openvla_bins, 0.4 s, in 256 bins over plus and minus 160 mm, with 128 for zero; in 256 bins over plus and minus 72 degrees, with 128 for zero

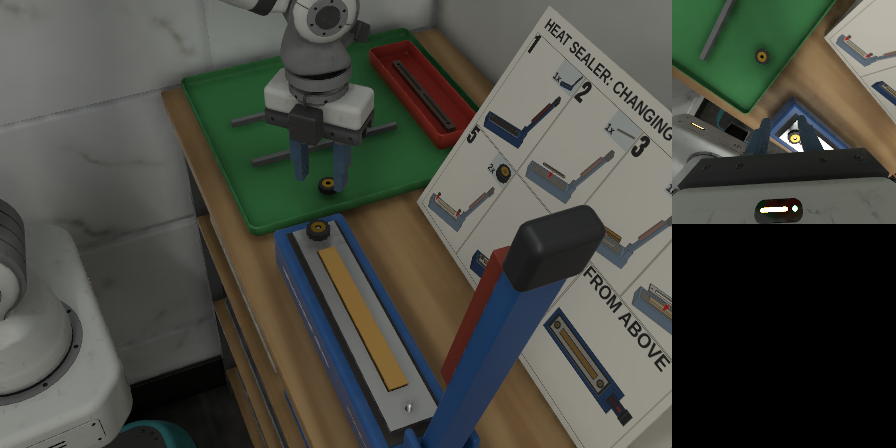R -17 -59 905, 1 71 70, 92 27 -28, 38. Base. Camera 717, -1 -71 -70

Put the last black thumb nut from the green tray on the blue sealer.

130 101 156 127 76 76 89 128 128 128
